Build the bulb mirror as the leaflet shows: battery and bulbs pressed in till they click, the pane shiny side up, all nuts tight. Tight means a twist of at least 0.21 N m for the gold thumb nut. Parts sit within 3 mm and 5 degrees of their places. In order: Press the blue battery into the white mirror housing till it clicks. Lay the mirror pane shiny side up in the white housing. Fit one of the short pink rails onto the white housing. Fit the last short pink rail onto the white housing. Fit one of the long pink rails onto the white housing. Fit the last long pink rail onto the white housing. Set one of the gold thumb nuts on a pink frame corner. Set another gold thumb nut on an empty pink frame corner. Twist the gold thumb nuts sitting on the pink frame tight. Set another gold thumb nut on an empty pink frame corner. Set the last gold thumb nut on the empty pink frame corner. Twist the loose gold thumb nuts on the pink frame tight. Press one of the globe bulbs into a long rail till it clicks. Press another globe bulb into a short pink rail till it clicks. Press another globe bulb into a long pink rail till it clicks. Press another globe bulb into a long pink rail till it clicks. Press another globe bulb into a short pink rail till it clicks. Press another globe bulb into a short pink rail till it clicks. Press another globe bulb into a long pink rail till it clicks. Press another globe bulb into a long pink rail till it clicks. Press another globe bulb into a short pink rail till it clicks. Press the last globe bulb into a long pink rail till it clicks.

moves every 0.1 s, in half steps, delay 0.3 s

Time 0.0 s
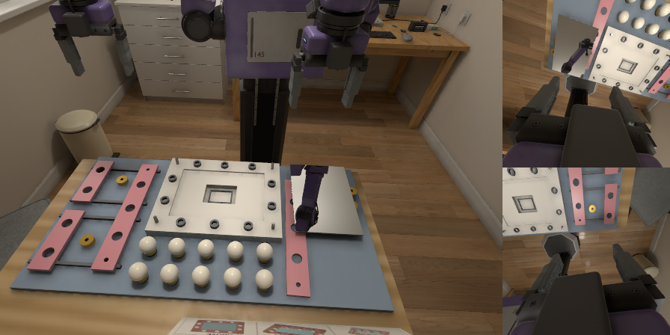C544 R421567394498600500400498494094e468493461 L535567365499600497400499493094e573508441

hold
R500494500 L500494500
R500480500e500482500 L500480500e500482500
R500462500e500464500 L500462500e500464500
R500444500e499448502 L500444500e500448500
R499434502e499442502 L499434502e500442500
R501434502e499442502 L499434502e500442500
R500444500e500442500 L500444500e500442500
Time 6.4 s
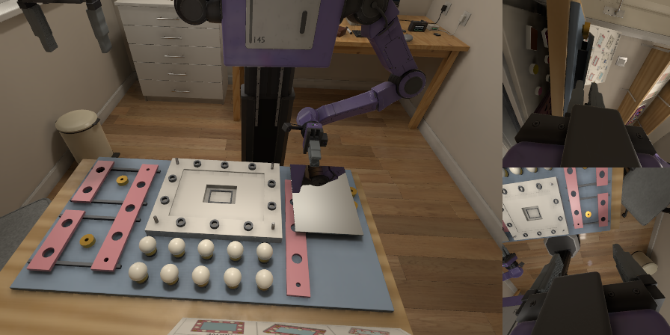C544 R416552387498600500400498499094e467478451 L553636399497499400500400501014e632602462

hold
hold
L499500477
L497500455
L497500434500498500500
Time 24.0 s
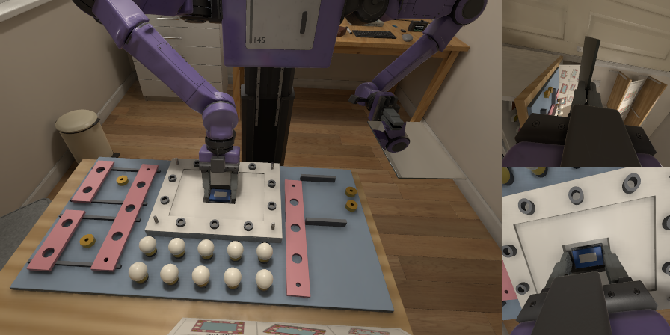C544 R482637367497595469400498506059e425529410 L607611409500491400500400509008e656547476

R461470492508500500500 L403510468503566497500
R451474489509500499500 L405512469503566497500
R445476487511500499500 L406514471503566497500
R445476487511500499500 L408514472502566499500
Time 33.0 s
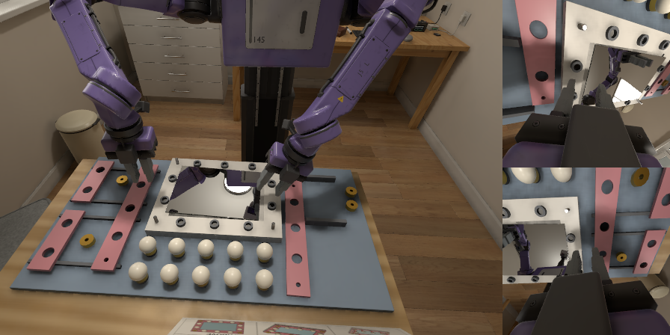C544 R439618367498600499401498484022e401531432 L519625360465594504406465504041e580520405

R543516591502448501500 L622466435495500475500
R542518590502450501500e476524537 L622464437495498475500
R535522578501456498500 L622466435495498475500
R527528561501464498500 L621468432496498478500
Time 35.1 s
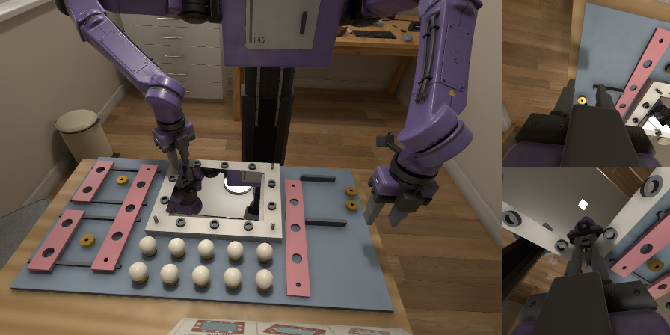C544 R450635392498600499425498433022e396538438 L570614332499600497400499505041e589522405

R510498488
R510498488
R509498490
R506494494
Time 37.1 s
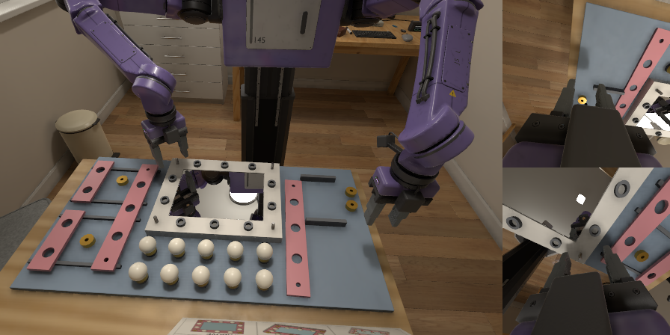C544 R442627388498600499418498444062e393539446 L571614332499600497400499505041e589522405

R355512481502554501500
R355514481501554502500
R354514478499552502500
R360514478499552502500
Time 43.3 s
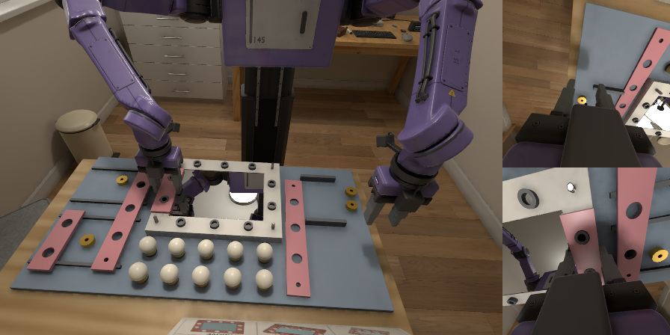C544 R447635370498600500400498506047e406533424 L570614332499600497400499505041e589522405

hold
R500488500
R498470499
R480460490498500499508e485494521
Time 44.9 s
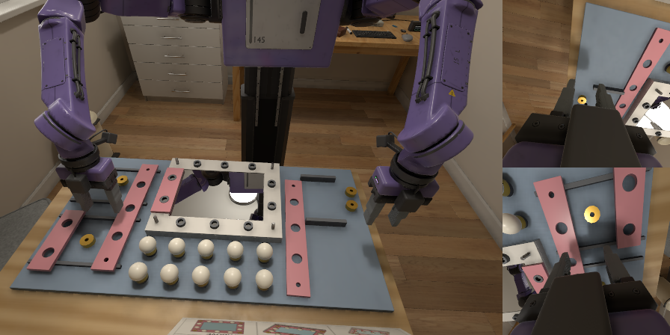C544 R410630347498599488400498506062e402538428 L570614332499600497400499505041e589522405

R429516453489500501500
R457520470
hold
R494506494498500501500
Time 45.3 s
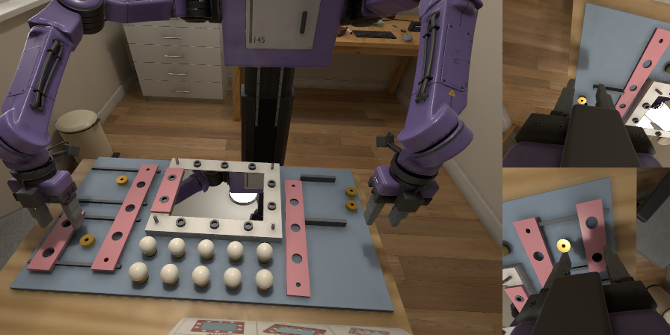C544 R394631337497598481400499506062e405544423 L570614332499600497400499505041e589522405

hold
hold
R500500500
R501502498
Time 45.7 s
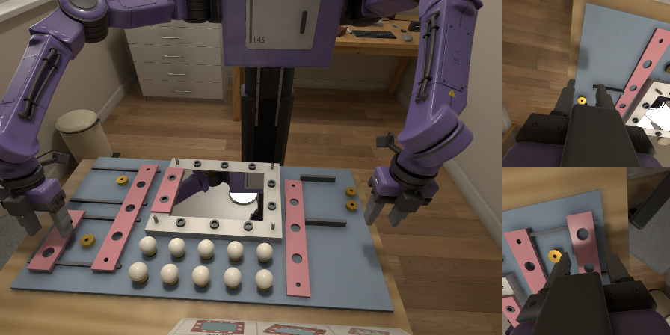C544 R391633335497598480400498506062e407546421 L570614332499600497400499505041e589522405

R501508496
R502518492
R502530494
R501536496
R502530499
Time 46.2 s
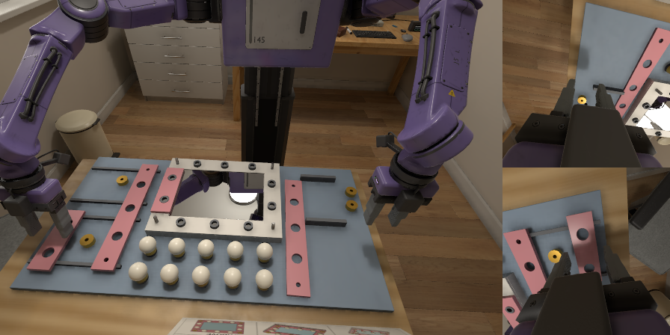C544 R391633335497598480400498506062e407546421 L570614332499600497400499505041e589522405

hold
R500506500
hold
hold
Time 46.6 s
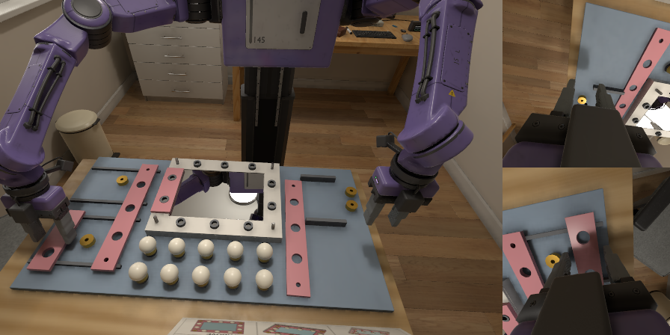C544 R391639334497598480400498506062e409549419 L570614332499600497400499505041e589522405

R500500500500500500476
hold
hold
hold
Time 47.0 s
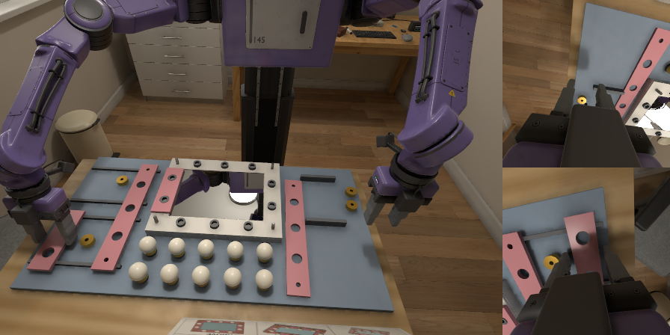C544 R391639334497598480400498506060e409549419 L570614332499600497400499505041e589522405

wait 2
R500478500
R502456501
R513432504e477466527
R531424509e476456530
R568440517e477456528
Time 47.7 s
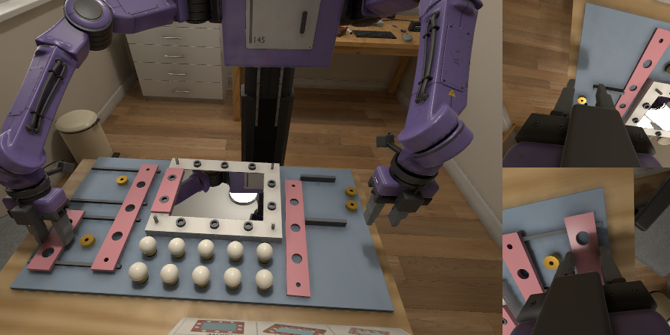C544 R391638334497598480400498506047e409548419 L570614332499600497400499505041e589522405

R600464522e484458524
R625486528
R635498529
R639500532
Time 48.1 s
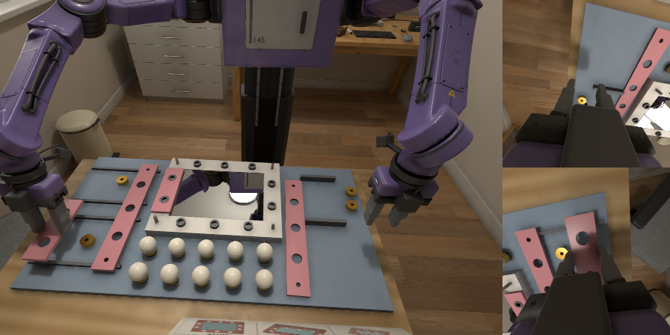C544 R397627335497598479400498506047e405541424 L570614332499600497400499505041e589522405

R638502536
R639502536e516472488
R639500536e522474482
R641500537e528476475
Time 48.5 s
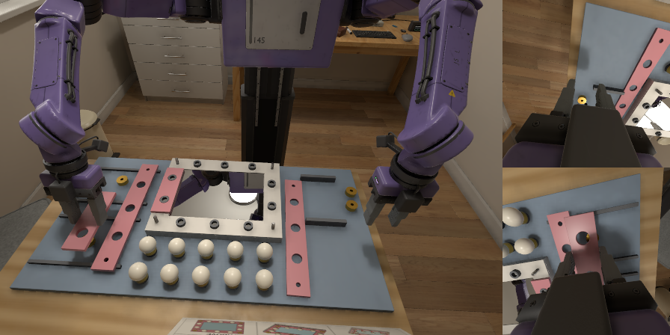C544 R418626340496598479400498506047e405535425 L570614332499600497400499505041e589522405

R641498537e537474469
R643498537
R644494536
R644494536e566468455
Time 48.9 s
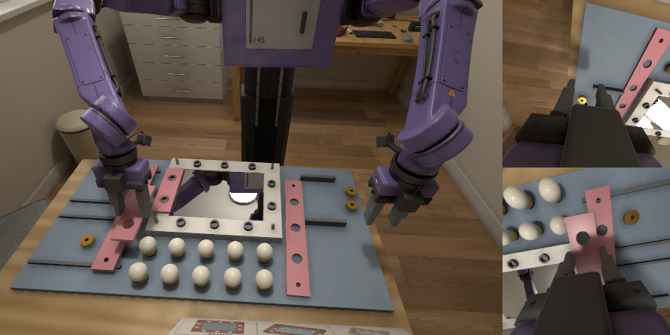C544 R441627346497598479400498507047e410531421 L570614332499600497400499505041e589522405

R643494533e570474455
R639496532e574480456
R637498531e580484456
R636498533e586486459
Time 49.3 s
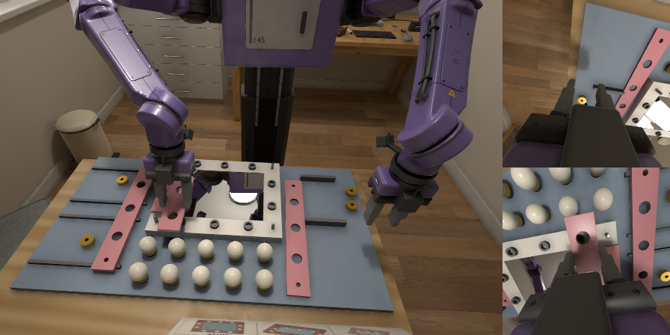C544 R463626352496598480400498507047e420526414 L570614332499600497400499505041e589522405

R636498535e591484463
R638496536e594488466
R636498535e597492469
R628508533e594504472
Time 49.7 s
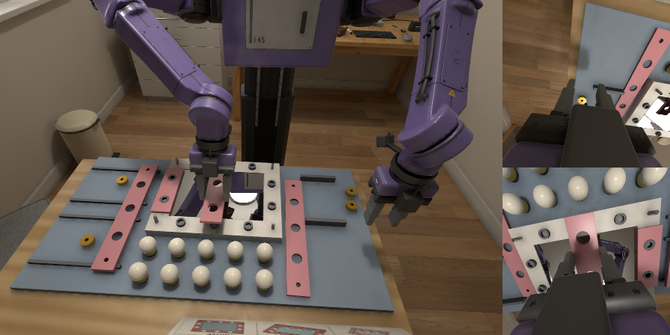C544 R485626357496598480400498507047e433523407 L570614332499600497400499505041e589522405

R610522529e591514476
R582532521e570520482
R553534512e548522485
R525526506
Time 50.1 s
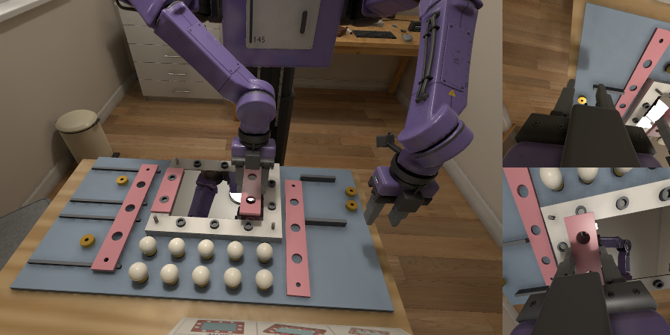C544 R507626363496598480400498507047e449523403 L570614332499600497400499505041e589522405

R510514501
hold
hold
hold
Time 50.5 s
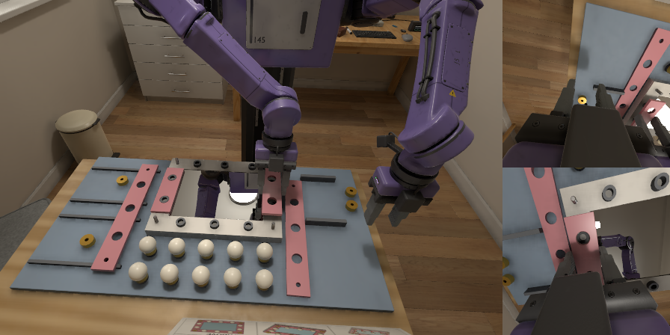C544 R515631365497598480400498506047e455526401 L571614332499600497400499505041e589521405

R498500501
R497502503
R495508503
R497514503
R498518501
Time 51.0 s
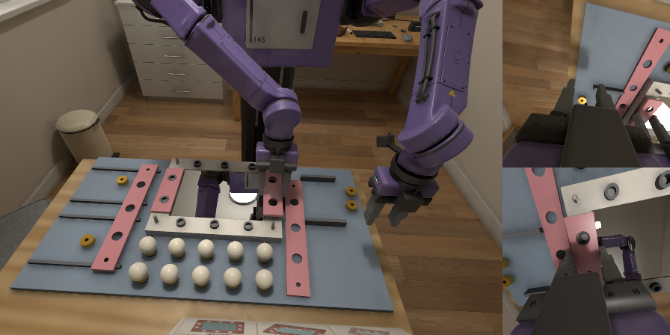C544 R515632365497598480400498506047e455526401 L570614332499600497400499505041e589522405

R500518500
R499514502
hold
hold
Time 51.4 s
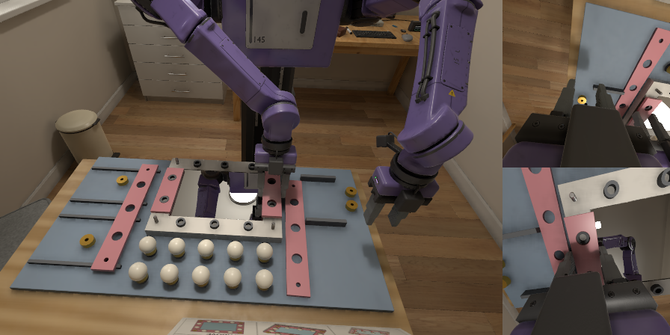C544 R515634365497598480400498506047e456527400 L570614332499600497400499505041e589522405

hold
R500502500500500500514
R500502500500500500507
R500500500
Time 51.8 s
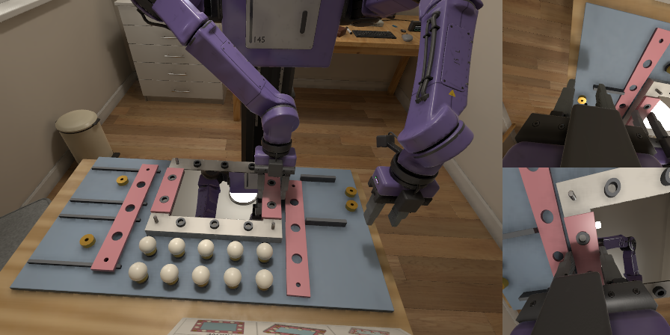C544 R515635365497598480400498506047e456528400 L570614332499600497400499505041e589522405

hold
R500490500502500501500
R499474502508500500500
R501450502515500500500e477490506
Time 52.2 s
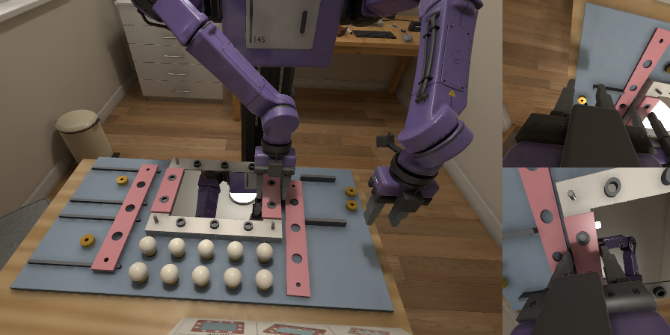C544 R515635366497598480400498506054e456528400 L570614332499600497400499505041e589522405

R503430505521500498500
R503416505526500497500
R502412507528500498500
R500426506525498499500
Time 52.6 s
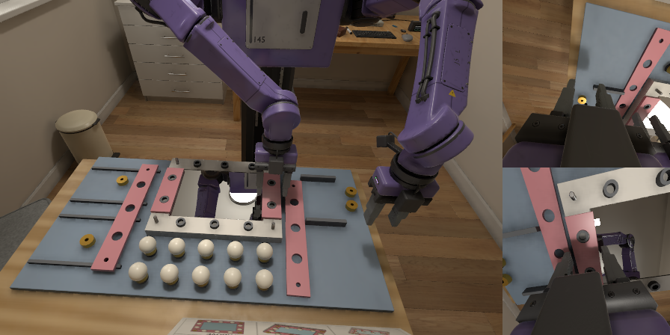C544 R515629366497599486400498506054e454526401 L570615332499600497400499505041e589522405

R501452504
hold
R500494500
hold
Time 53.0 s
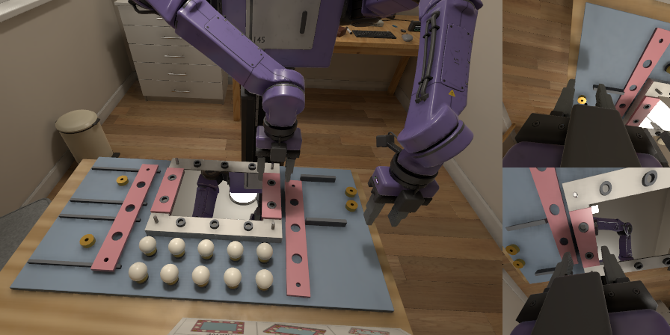C544 R515617367498600499400498505054e451523402 L570614332499600497400499505041e589522405

hold
B500500499
B504500489
B510500472
R498500499501502498500 L497500497 B516499454
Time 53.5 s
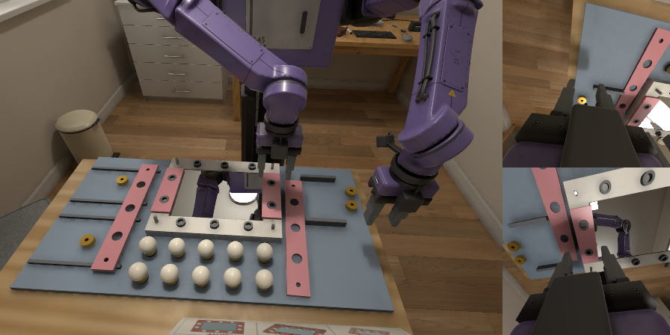C544 R515616367498600500400498505054e451523402 L570614332499600497400499505041e589522405

R493502496 B518499447
L491502495501500498500 B515499455
R496500501500500500500 L498500501 B508500474
R505496506
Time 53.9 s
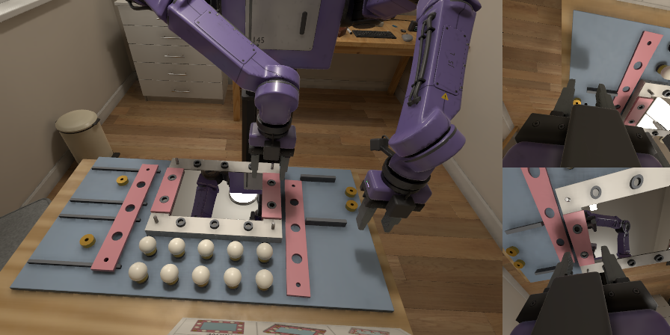C544 R507616364497600500401497513054e443523404 L559614325498600497401498512041e581522394

R510496507 L510494507
hold
hold
L497504497
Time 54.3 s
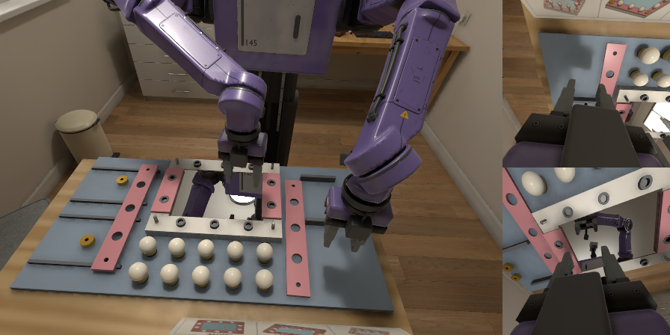C544 R497616362498600501402498520054e439523406 L547615319499600497402500519041e576522389

hold
R499498502
hold
hold
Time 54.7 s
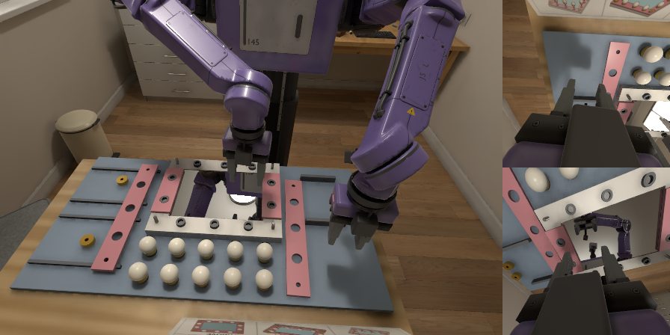C544 R498616362498600501402498519054e440523406 L548615319499600497402499518041e577522390

hold
hold
hold
R475504501500498500504 L493506504500498500522
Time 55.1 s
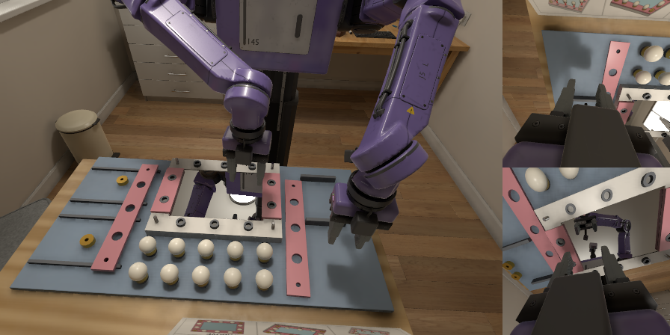C544 R499616362498600500402498519054e440523406 L549614320499600497402499518041e577522390

R448510501 L485514508
R409518497500496500500e435508520 L474524511500496500500
R382524495500494500500e420514528 L465532512500496500500
R368528493500494500500e412520534 L462534516500494500500
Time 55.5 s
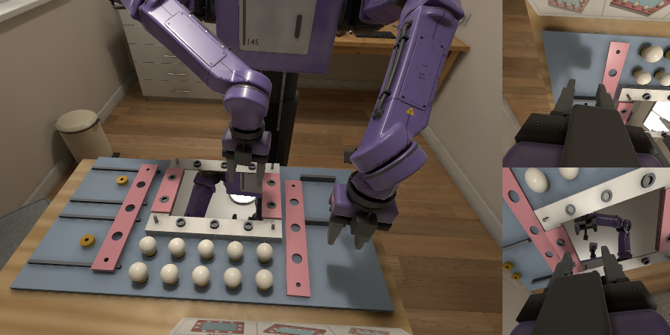C544 R497616362498600500402498519058e438523406 L548615320499600497402499518058e576522389

R366530493500494500500e416524537 L462536516500494500500
R371528492500494500500e421524539 L464536516500494500500
R371526492500494500500e430526537 L464536516500494500500
R367526491499494502500e430526544 L462536516500494500500
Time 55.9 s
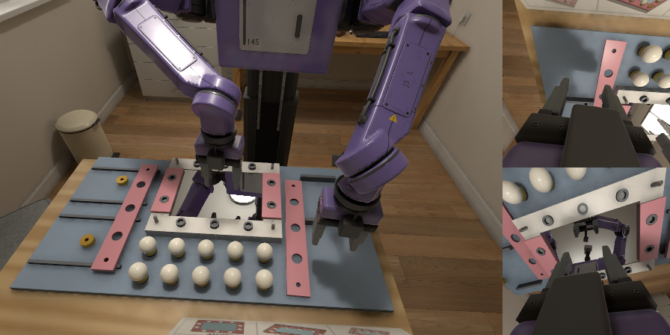C544 R479620361498600500401498516058e425525411 L543620322499600497401499515063e573524389

R362526491499494502500 L462534516500494500500
R362528491499494502500 L460532513
R365528490502494501500 L462534514500496500500
R372528488502494501500e458532533 L469534513500496500500
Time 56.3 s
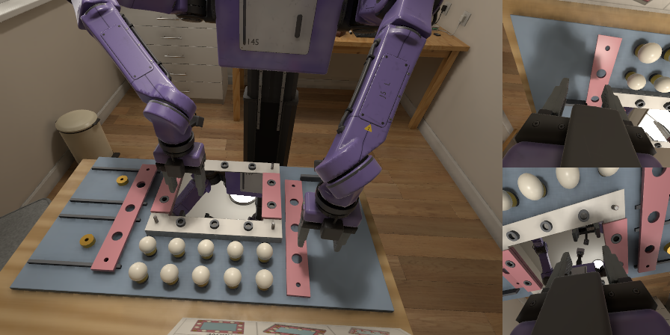C544 R458624359498600500401498512058e413530418 L537626324499600497401499512063e568527389

R378526488500494500500e464534529 L474532511499496502500
R404528492499494502500e472532523 L483528509
R434530497e484526512 L488520505
R466524500499496502500e493518504 L494512505500498500500
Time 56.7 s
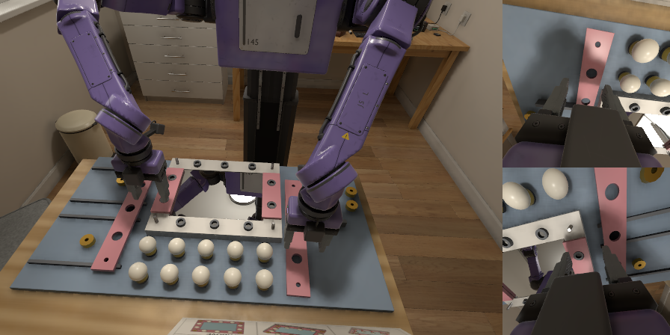C544 R437629357498600501400498509058e406534423 L531631326499600498400500509063e564531388

Re498508501
hold
R500500500500500500500
hold
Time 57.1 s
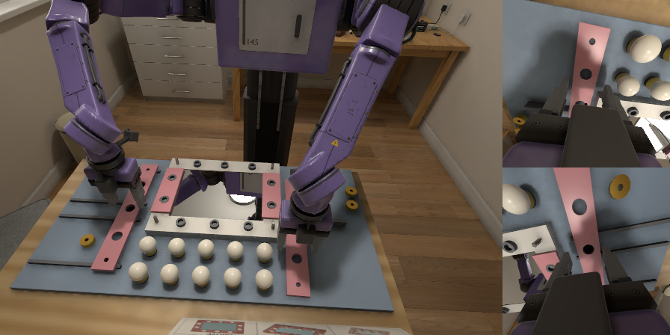C544 R426633356498600500400498506058e403538425 L529634327499600497400499508063e563533388

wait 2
R499522504 L504508501
R498542508 L505518504
R498544508 L507530504
L503536503
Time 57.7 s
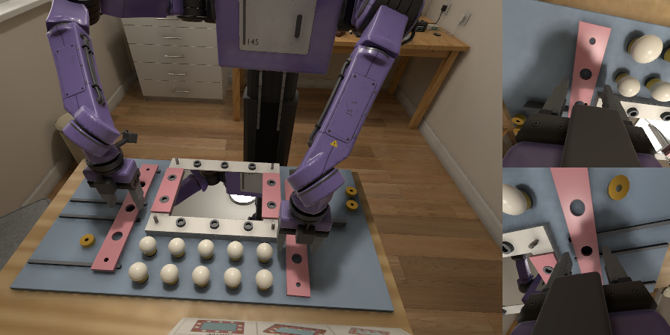C544 R426633356498600500400498506058e404538425 L529634327499600497400499508063e563533388

L502528501
hold
R499500502 L500504500
hold
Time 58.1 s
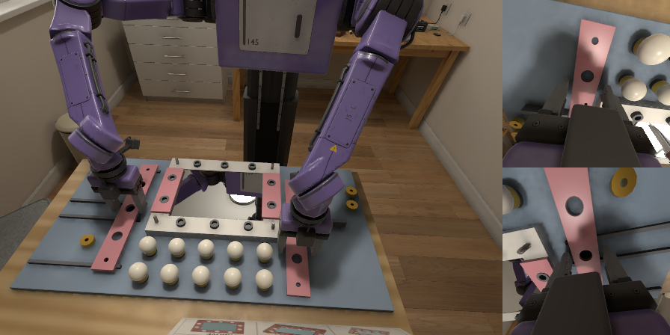C544 R425639357498600500400498506058e404540424 L530639328499600498400499508063e563536388

R500500500500500500472 L499502502500500500468
R500500500
L500500500
hold
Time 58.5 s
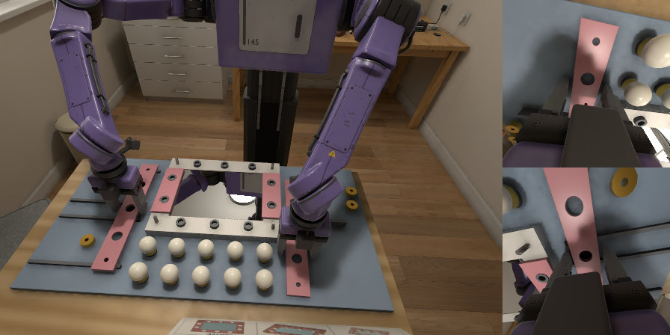C544 R425639357498600500400498506053e404540424 L530640328499600497400499508063e563536388

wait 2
L502478501
L502454501
L500422500500502500500
L496404505500504500500
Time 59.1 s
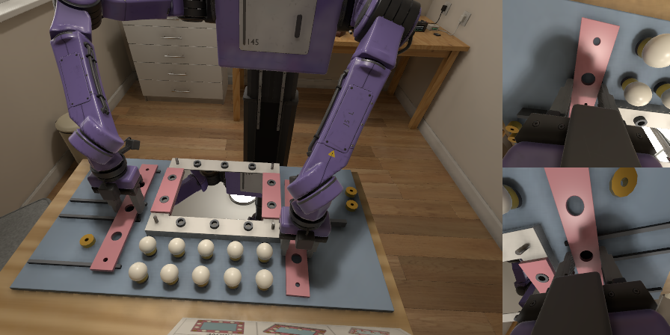C544 R425639357498600500400498506047e404540424 L530640328499600497400499508048e563536388

L481408521500514500500
L462426543501526498500
L437458569501544498500
L419482586502556499500
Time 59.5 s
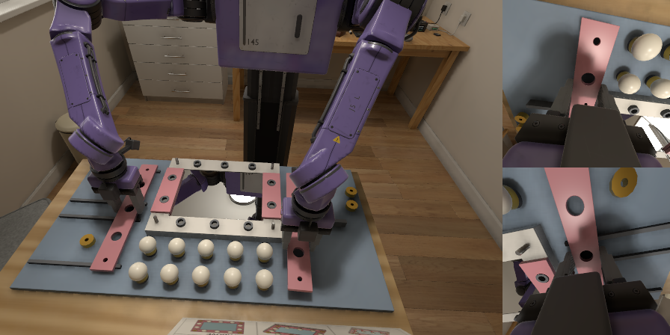C544 R425639357498600500400498506047e404540424 L530629328499600497400499509048e564526390

L409498600502566501500e470472522
L403502606502568501500e469480520
L402502610500570500500
L403500613500570500500
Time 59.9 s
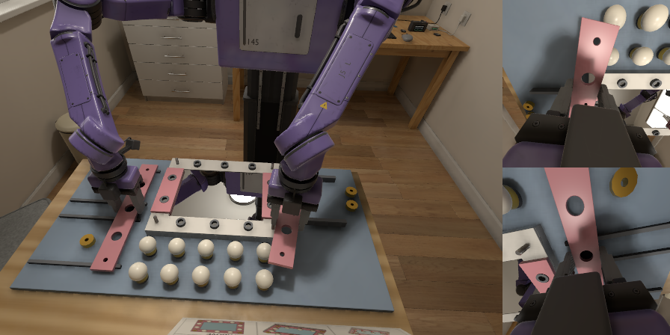C544 R425639357498600500400498506047e404540424 L520622338499600497405500532048e560518394

L405498613502568501500
L405496613502568501500e465496519
L404494611502568499500e475512507
L403494606500570500500e478526497
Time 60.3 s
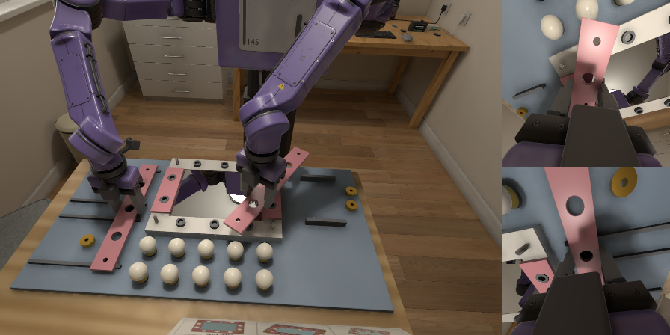C544 R425639357498600500400498506047e404540424 L503622355498600497425500566048e554515398

L401496606500570500500e478542491
L401500604500568500500e472556487
L404504602502568501500e471570485
L413510595502564501500e471578487
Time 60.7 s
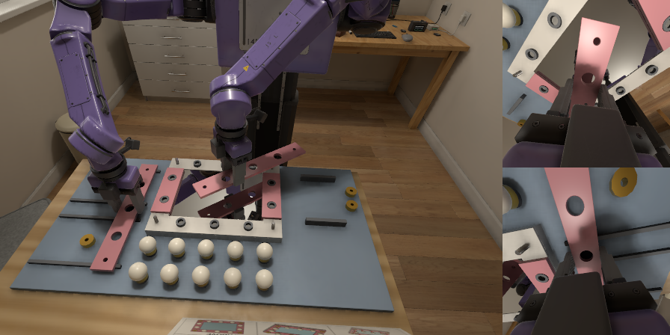C544 R425639357498600500400498506047e404540424 L487621373498600499455500589048e550518399

L437522571500552500500e476572490
L462532543499538502500e484564491
L483528520499522502500e492542493
hold
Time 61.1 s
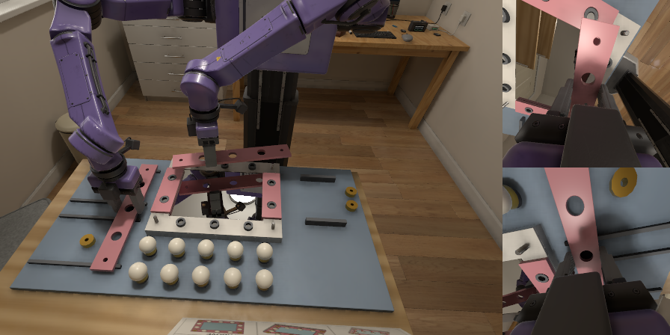C544 R425639357498600500400498506047e404540424 L471622389498600501491499600048e545529397

L502504501500504500500
L502500501
hold
hold
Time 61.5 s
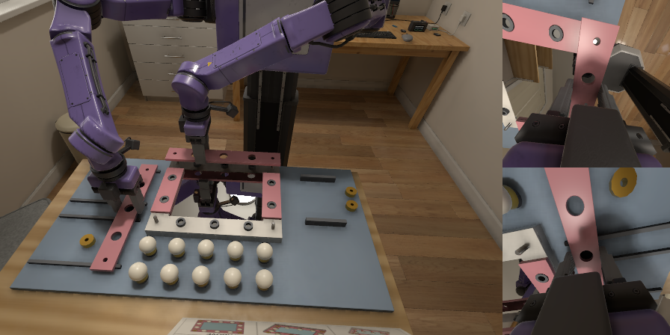C544 R425639357498600500400498506047e404540424 L468626393497600501505500600048e544534396

L502502501
L502506499
L503508497499498502500
hold
L502504499
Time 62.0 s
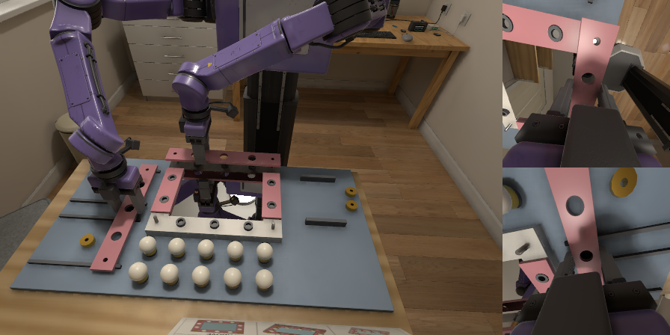C544 R425639357498600500400498506047e404540424 L468627393497600501505499600048e544535396

L502506501500500500500
L502510501
L502512501
L502514501
